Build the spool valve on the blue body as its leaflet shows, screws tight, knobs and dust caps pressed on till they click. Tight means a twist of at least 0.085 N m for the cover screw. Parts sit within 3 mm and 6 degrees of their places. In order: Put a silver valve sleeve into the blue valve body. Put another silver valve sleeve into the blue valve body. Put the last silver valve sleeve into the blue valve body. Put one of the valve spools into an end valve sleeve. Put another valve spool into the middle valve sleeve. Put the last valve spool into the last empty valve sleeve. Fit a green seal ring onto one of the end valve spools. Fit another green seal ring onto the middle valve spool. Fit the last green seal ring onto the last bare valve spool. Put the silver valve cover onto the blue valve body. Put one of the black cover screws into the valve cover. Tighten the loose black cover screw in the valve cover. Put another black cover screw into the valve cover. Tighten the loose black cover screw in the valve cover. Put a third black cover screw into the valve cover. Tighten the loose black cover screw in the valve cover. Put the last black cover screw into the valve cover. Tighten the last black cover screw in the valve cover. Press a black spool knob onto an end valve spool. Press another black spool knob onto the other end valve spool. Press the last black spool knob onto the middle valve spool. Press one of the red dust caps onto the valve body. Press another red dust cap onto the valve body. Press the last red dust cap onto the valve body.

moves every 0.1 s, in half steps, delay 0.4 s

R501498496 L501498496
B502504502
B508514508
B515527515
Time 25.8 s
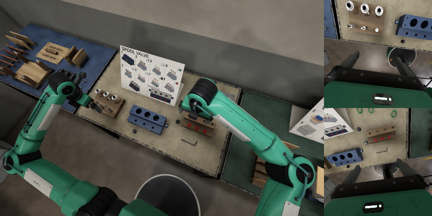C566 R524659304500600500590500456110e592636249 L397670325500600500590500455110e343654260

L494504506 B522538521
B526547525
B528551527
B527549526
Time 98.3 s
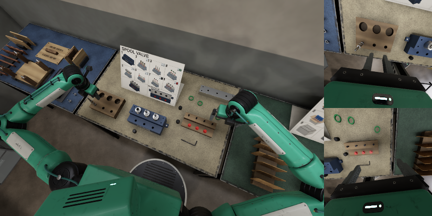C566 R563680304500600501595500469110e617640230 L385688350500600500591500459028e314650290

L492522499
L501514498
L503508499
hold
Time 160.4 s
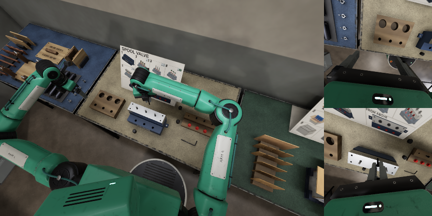C566 R463685340500600500599500514009e544638300 L367680351500600500591500459110e310650282

R465524502502494501500
R487526500
R498520499
R501512498
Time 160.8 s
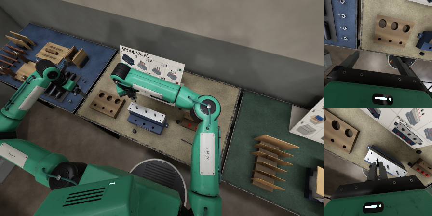C566 R445683343499600500594501534009e528637302 L367680351500600500591500459110e310650282

hold
R501500496
hold
hold
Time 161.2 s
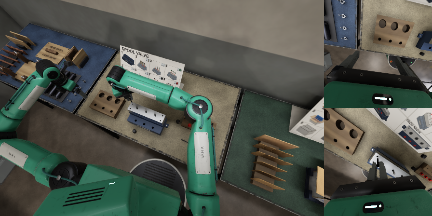C566 R442688344499600500594501535009e526640303 L367680351500600500591500459110e310650282

hold
R501502498
R499506497
R499510497501498498500
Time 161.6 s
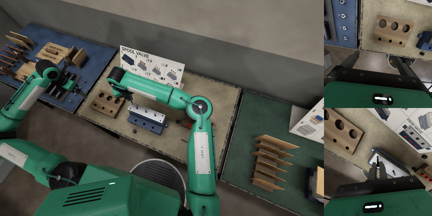C566 R442689344499600500594501535009e526640303 L367680351500600500591500459110e310650282

R501512498
R501514496500500500500
R501514496
R503512497
R501508498
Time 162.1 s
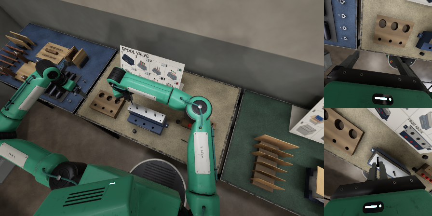C566 R441690344500600501593500536009e525641303 L367680351500600500591500459110e310650282

R501504498
hold
R501498496
hold
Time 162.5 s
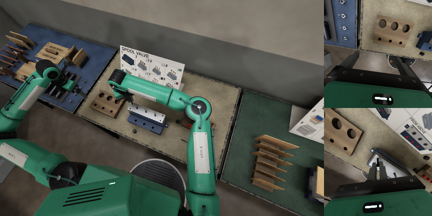C566 R442694344500600500593500536009e526643303 L367680351500600500591500459110e310650282

hold
R501506498
R501518498
R503528497
R503532497
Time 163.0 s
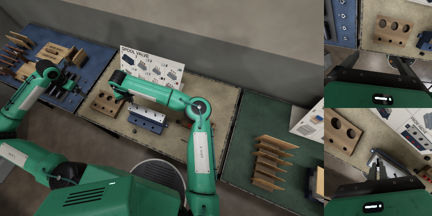C566 R441694344500600500593500536009e526643303 L367680351500600500591500459110e310650282

R503528497
R501522496
R501512496
R501506496
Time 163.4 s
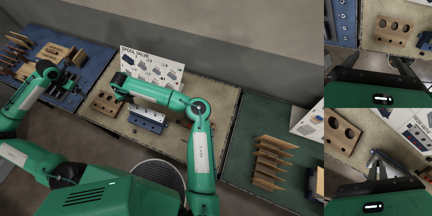C566 R442700344500600500593500536009e526646303 L367680351500600500591500459110e310650282

hold
hold
hold
R503500497500544500500
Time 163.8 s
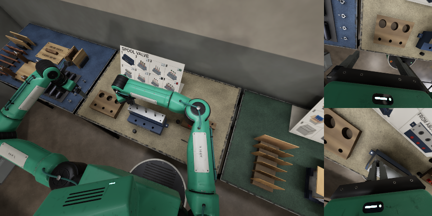C566 R441703344500600500593500536009e526648303 L367680351500600500591500459110e310650282

R501500496500590500500
R501500496500608500500
R501500498500608500500
R501500496500608500500
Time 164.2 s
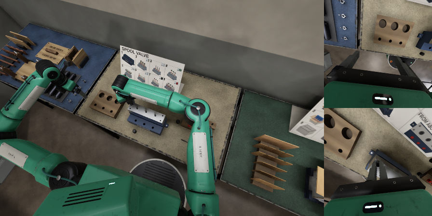C566 R441703344500600500597500525009e526648303 L367680351500600500591500459110e310650282

R501500496500610500500
R501500496500610500500
R501500496500610500500
R501500496500608500500
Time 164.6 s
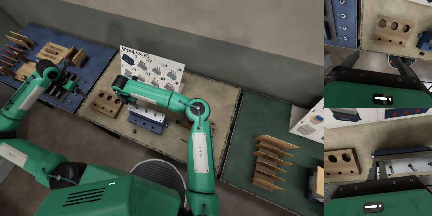C566 R441703344500600501585500448009e526647303 L367680351500600500591500459110e310650282

R501500496500608500500
R501500496500608500500
R501500496500608500500
R501500496500608500500
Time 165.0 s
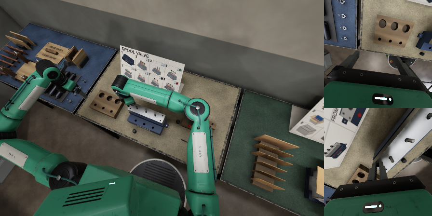C566 R441703344500600500522500402009e526646303 L367680351500600500591500459110e310650282

R501500496500610500500
R501500496500610500500
R501500496500608500500
R501500496500608500500
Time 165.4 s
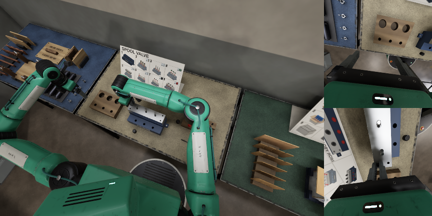C566 R441703344500600500445500417009e525645303 L367680351500600500591500459110e310650282

R501500496500608500500
R501500496500608500500
R501500496500608500500
R501500496500608500500
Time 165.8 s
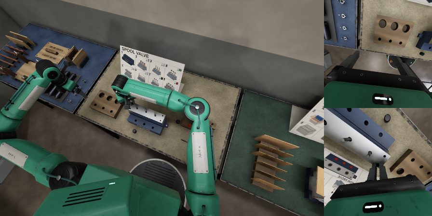C566 R441703344500600500402500482009e525644303 L367680351500600500591500459110e310650282

R501500496500610500500
R501500496500610500500
R501500496500608500500
R501500496500608500500
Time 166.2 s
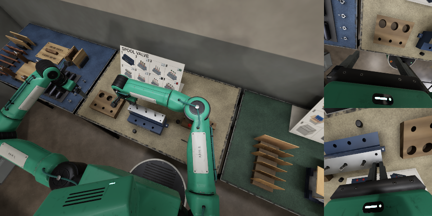C566 R441704344500600500418500558009e525642303 L367680351500600500591500459110e310650282

R501500496500600500514
R501500496500564500509
hold
R501498498500504500500
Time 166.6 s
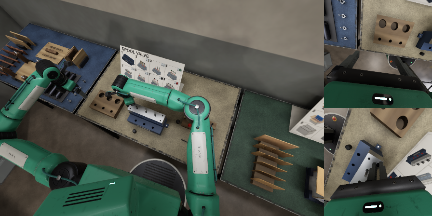C566 R441704344500600500485500599009e525640303 L367680351500600500591500459110e310650282

hold
hold
R501498498500498500505
hold
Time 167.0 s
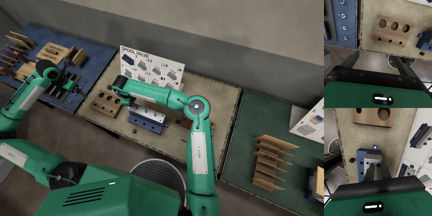C566 R441704344500600500514500599023e525639303 L367680351500600500591500459110e310650282

R501498496500494500500
R503496497502456501500
R503496499502416501500
R501498498500396500500
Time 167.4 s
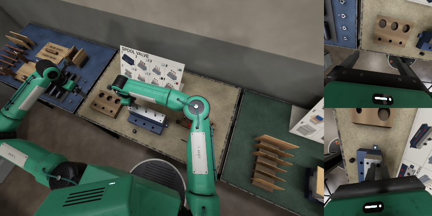C566 R441704344500600500513500599018e525639303 L367680351500600500591500459110e310650282

R499498496500392500500
R501498496500392500500
R503498497500392500500
R501498498500392500500
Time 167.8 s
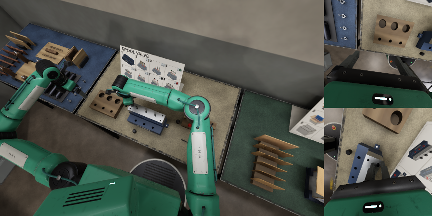C566 R441704344500600500463500593018e525641303 L367680351500600500591500459110e310650282

R501498498502392501500
R501498496502392501500
R503498497500392500500
R501498496500392500500
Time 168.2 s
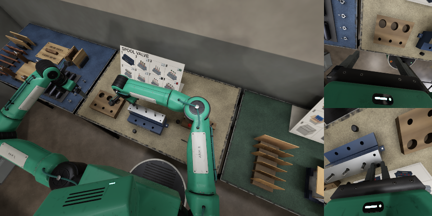C566 R441704344500600499408500539018e525643303 L367680351500600500591500459110e310650282

R501498498500392500500
R501498498500392500500
R501498498500392500500
R501498496500392500500
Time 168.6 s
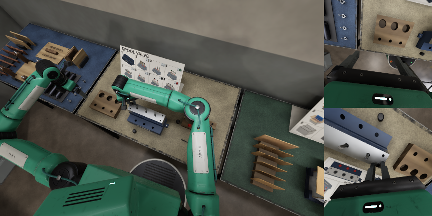C566 R441704343500600500408500461018e526644303 L367680351500600500591500459110e310650282

R501498496500392500500
R501498498500392500500
R501498498500392500500
R501498496499394502500
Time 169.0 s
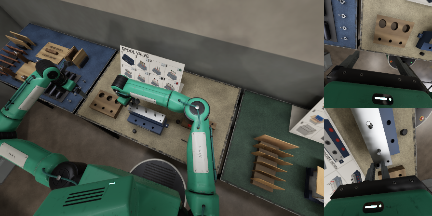C566 R441704344501600500464500407018e525645303 L367680351500600500591500459110e310650282

R501498496499392502500
R503498499500392500500
R501498498500392500500
R501498496500392500500
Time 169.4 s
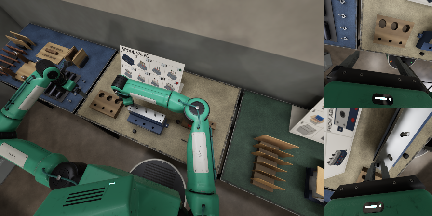C566 R441704344500600500541500409018e526646303 L367680351500600500591500459110e310650282

R501498496500400500500
R501498498500436500500
R501498498
hold
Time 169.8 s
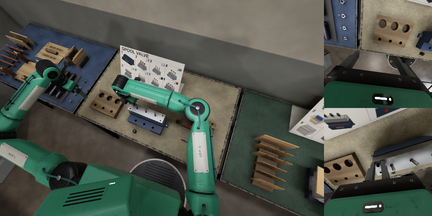C566 R441704344500600500594500466018e526647303 L367680351500600500591500459110e310650282

R501498496502500501482
hold
hold
hold
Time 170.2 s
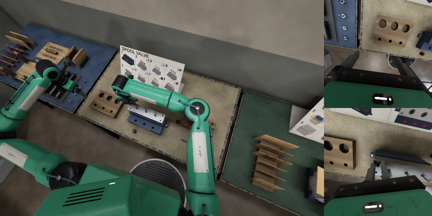C566 R441704344500600500600500494018e525647303 L367680351500600500591500459110e310650282

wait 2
R501498498500544500500
R501498498500590500500
R501498498500608500500
R503498499500608500500
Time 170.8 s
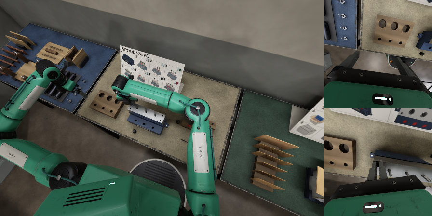C566 R441704344500600500600500494009e526647303 L367680351500600500591500459110e310650282

R503498499500608500500
R503498499500608500500
R503498499502608501500
R503498497502608501500
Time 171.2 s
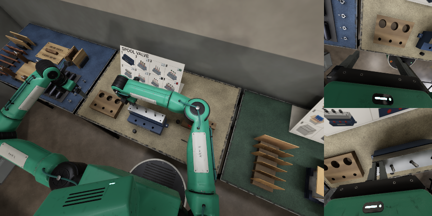C566 R441704344500600500578500437009e525647303 L367680351500600500591500459110e310650282

R503498497500608500500
R503498497500608500500
R503498497500608500500
R503498497500608500500
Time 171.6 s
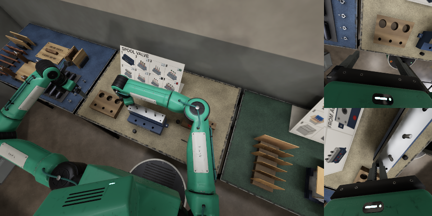C566 R441704344500600500509500400009e526646303 L367680351500600500591500459110e310650282

R503498497500608500500
R501498496500606500500
R501498496498608499500
R501498496498608499500
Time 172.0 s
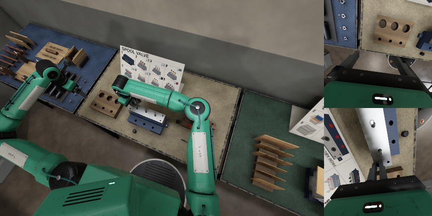C566 R441704344500600500435500424009e526644303 L367680351500600500591500459110e310650282

R501498496501608498500
R501498496501608498500
R501498496500608500500
R501498496500608500500
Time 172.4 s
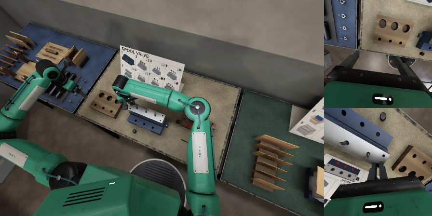C566 R441704344500600500400500493009e526643303 L367680351500600500591500459110e310650282

R501498496500606500500
R501498498500606500500
R501498498500608500500
R501498498500602500514
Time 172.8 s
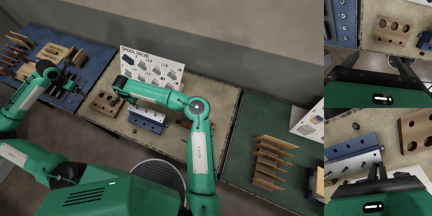C566 R441704344500600500426500567009e525641303 L367680351500600500591500459110e310650282

R501498498500564500509
R501498498502524501500
hold
R503496497500492500500
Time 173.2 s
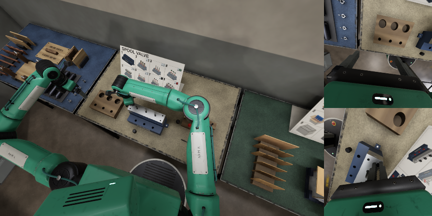C566 R441704344500600500495500600009e525639303 L367680351500600500591500459110e310650282

R501496496500454500500
R501498496500416500500
R501498498500396500500
R501498498500392500500
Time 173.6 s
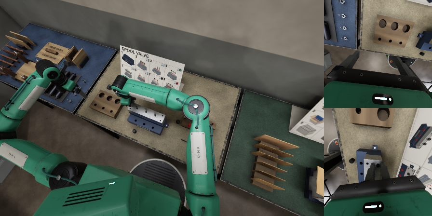C566 R441704344500600500514500599018e525638303 L367680351500600500591500459110e310650282

R501498496500392500500
R501498496500392500500
R501498498500394500500
R501498498500392500500
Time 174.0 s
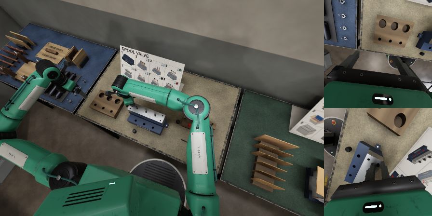C566 R441704344500600500454500589018e525640303 L367680351500600500591500459110e310650282

R501498498500392500500
R501498496500392500500
R501498496500392500500
R503498497500394500500
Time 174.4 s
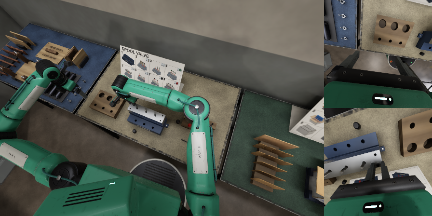C566 R441704344500600500405500530018e525642303 L367680351500600500591500459110e310650282

R503498499499394502500
R501498498499392502500
R501498498502392501500
R501498496502392501500
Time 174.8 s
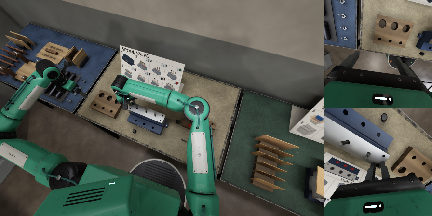C566 R441704344501600500412500452018e525644303 L367680351500600500591500459110e310650282

R501498496500392500500
R501498498500392500500
R501498498500392500500
R501498496500392500500
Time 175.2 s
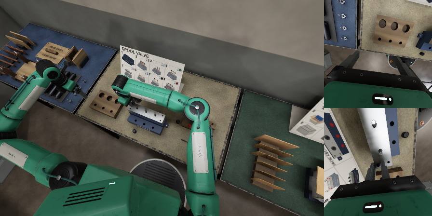C566 R441704344500600500472500404018e526645303 L367680351500600500591500459110e310650282

R501498496500392500500
R501498496500392500500
R501498498500394500500
R501498498500400500500
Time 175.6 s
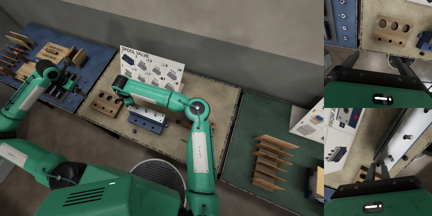C566 R441704344500600500549500413018e526646303 L367680351500600500591500459110e310650282

R501496498500436500500
R501496496500476500500
hold
R503498499500500500482
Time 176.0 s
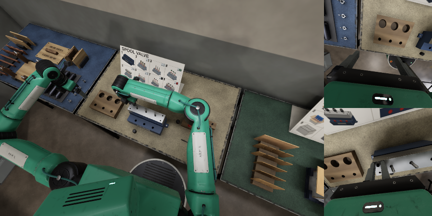C566 R441704344500600500596500474018e526647303 L367680351500600500591500459110e310650282

R503498499
hold
hold
hold
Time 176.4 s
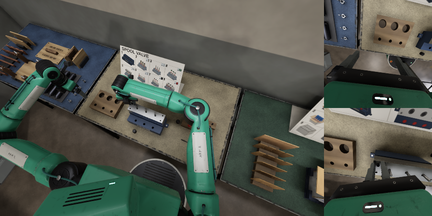C566 R441704344500600500600500493017e526647303 L367680351500600500591500459110e310650282

hold
R501500498502546501500
R501500496502590501500
R501500496500606500500
R501500496500606500500
R501500496500608500500
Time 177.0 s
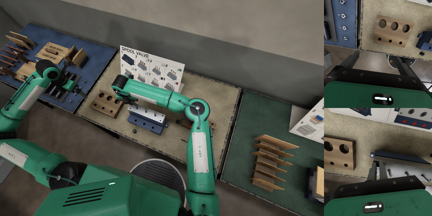C566 R441704344500600500599500489009e526647303 L367680351500600500591500459110e310650282

R501500496500608500500
R501500498500608500500
R501500498500608500500
R501500498500608500500
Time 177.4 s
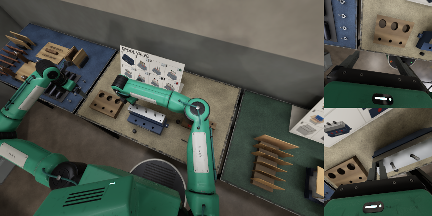C566 R441704344500600500563500422009e526646303 L367680351500600500591500459110e310650282

R501500498502608501500
R501500498502608501500
R501500498500606500500
R501500498500606500500
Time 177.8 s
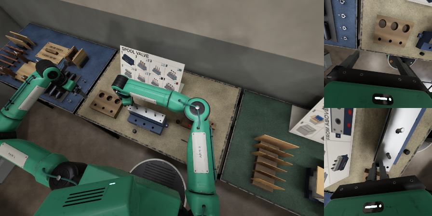C566 R441704344500600500488500401009e525645303 L367680351500600500591500459110e310650282

R501500498500608500500
R501500498500608500500e496502501
R503500499500608500500
R503500499502608501500
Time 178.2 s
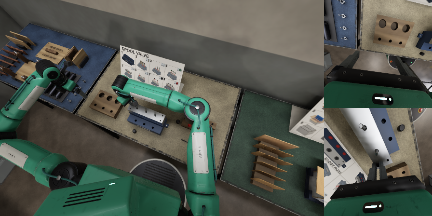C566 R441704344500600500421500439009e525643303 L367680351500600500591500459110e310650282

R503500499502608501500
R503500499500608500500
R503500499500608500500
R503500499500608500500
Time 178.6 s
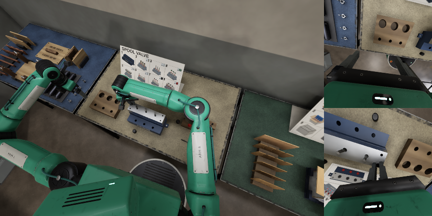C566 R441704344500600499401500513009e526643303 L367680351500600500591500459110e310650282

R503500499500608500500
R503500499500608500500
R503500499500602500514
R503500499500564500509
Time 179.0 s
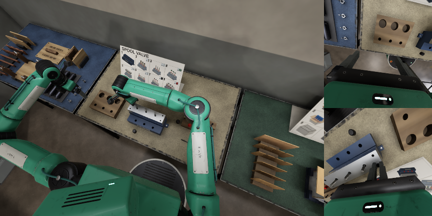C566 R441704344499600500440500580009e525641303 L367680351500600500591500459110e310650282

hold
hold
R499496496500492500500
R499496496500456500500
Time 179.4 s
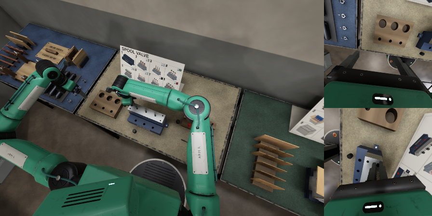C566 R441704344499600500511500599023e525639303 L367680351500600500591500459110e310650282

R501496496500418500500
R503498499500398500500
R503498499500392500500
R501498496501392498500
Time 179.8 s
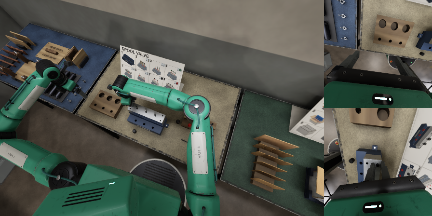C566 R441704344499600500509500600018e525639303 L367680351500600500591500459110e310650282

R501498496503392499500
R501498496500392500500
R501498496500394500500
R501498498500394500500
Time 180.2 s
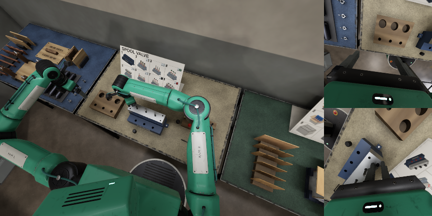C566 R441704344500600499439500579018e525641303 L367680351500600500591500459110e310650282

R501498498500392500500
R501498496500392500500
R501498496500394500500
R503498499499394502500
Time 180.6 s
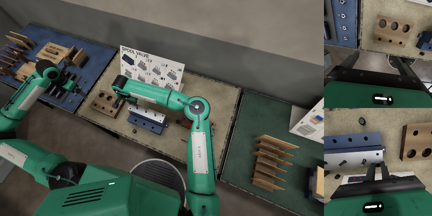C566 R441704344500600500401500512018e525643303 L367680351500600500591500459110e310650282

R501498498499392502500
R501498498500392500500
R501498496502392501500
R501498496500394500500
